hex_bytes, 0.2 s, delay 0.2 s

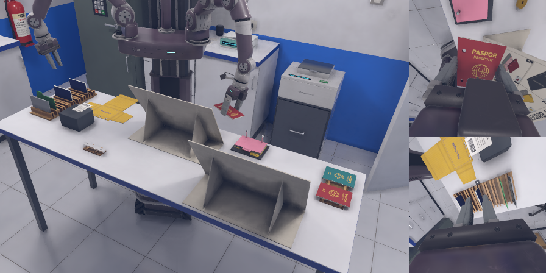R -715 655 1569, 21 98 5, -63 18 -76, 24. L 142 751 1331, -24 97 -3, -68 -19 -71, 87. Base. Camera 915, 2 56 83, 100 -3 0

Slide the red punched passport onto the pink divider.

6589488947607C2715BEEA177BD8878988A76F6310800800800
